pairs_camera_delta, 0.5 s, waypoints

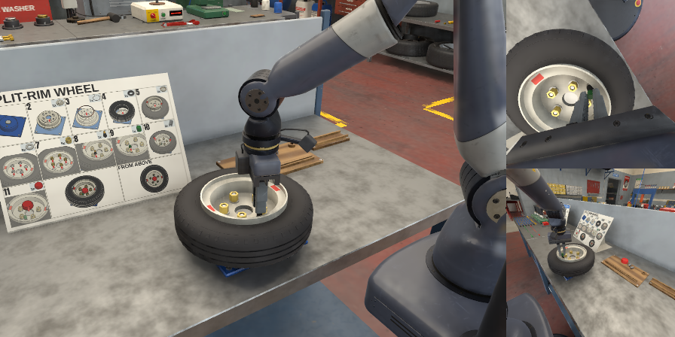R 12 69 830, -2 88 48, 20 48 -86, 12. Base. Camera 573, 2 -88 -48

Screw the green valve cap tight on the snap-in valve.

position x=+0 y=+0 z=+0 rotation rx=-0.6 ry=+12.5 rz=+7.0 grip=+15 | base forward=+0 left=+0 turn_left=+0.0
